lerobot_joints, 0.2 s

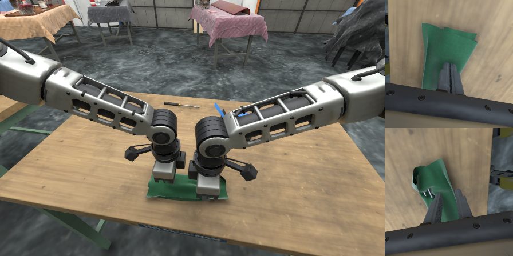R joints 95 17 -113 113 86 -68 8, 333 -23 895, 0 0 -100, -100 5 0, 26. L joints 102 22 -125 110 91 -58 -9, 374 79 878, 0 0 -100, 100 -5 0, 1. Torso joints 439. Base. Camera 123 4 1318, 73 3 -68, 5 -100 0
{"right_j1.pos": 95.0, "right_j2.pos": 16.9, "right_j3.pos": -112.9, "right_j4.pos": 113.0, "right_j5.pos": 85.9, "right_j6.pos": -68.4, "right_j7.pos": 8.5, "right_grip.pos": 24, "left_j1.pos": 101.5, "left_j2.pos": 22.3, "left_j3.pos": -124.6, "left_j4.pos": 109.7, "left_j5.pos": 90.5, "left_j6.pos": -58.2, "left_j7.pos": -8.7, "left_grip.pos": 1, "t1.pos": 439.3, "forward.pos": 0.0, "left.pos": 0.0, "turn_left.pos": 0.0}

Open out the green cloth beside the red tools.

{"right_j1.pos": 93.7, "right_j2.pos": 16.5, "right_j3.pos": -113.9, "right_j4.pos": 113.8, "right_j5.pos": 83.8, "right_j6.pos": -67.6, "right_j7.pos": 10.5, "right_grip.pos": 24, "left_j1.pos": 101.5, "left_j2.pos": 22.3, "left_j3.pos": -124.6, "left_j4.pos": 109.6, "left_j5.pos": 90.4, "left_j6.pos": -58.2, "left_j7.pos": -8.7, "left_grip.pos": 5, "t1.pos": 439.2, "forward.pos": -0.1, "left.pos": 0.1, "turn_left.pos": 0.0}
